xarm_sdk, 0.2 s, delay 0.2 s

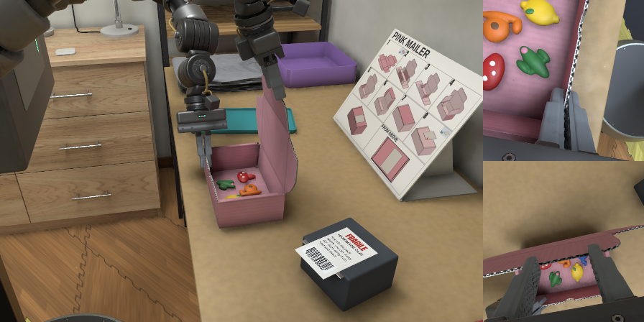R 557 -13 265, 31 -1 -95, -4 -100 0, 50. L 430 93 50, -1 -45 -89, -100 3 0, 3. Base. Camera 306 -772 585, 20 83 -52, 97 -24 0
right.set_servo_cartesian([556.7, -12.7, 265.2, -179.9, -18.2, -2.0])
right.set_gripper_position(386)
left.set_servo_cartesian([430.4, 92.7, 49.8, -180.0, -26.8, -91.6])
left.set_gripper_position(20)
base.move(0.0, 0.0, 0.0)

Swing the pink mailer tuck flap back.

right.set_servo_cartesian([524.7, -12.4, 241.8, -180.0, -14.1, -1.5])
left.set_servo_cartesian([430.8, 92.8, 49.6, -180.1, -26.8, -91.6])
left.set_gripper_position(1)
